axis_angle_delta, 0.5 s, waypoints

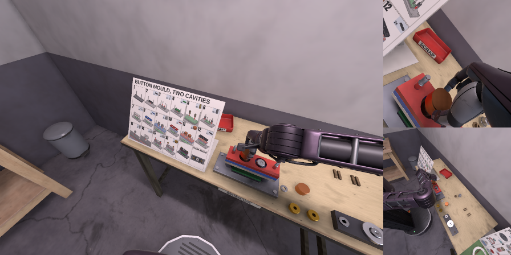R 463 -26 149, 0 0 -100, 96 29 0, 22, tips 13 15 105, 14 62 105, 5 37 53, -8 36 48, -18 35 43. Base. Camera 124 32 559, 63 30 -72, 43 -90 0

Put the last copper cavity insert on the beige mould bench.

position: 0.0 -1.3 2.3; rotation: -0.53 -0.23 0.82 0.2; gripper: 0.6; thumb: 0.1 1.6 -0.3; index: 0.1 -1.5 -0.3; middle: 0.0 0.0 0.0; ring: 0.0 -0.1 0.0; little: 0.0 -0.1 0.1
base: 0.0 0.0 0.0
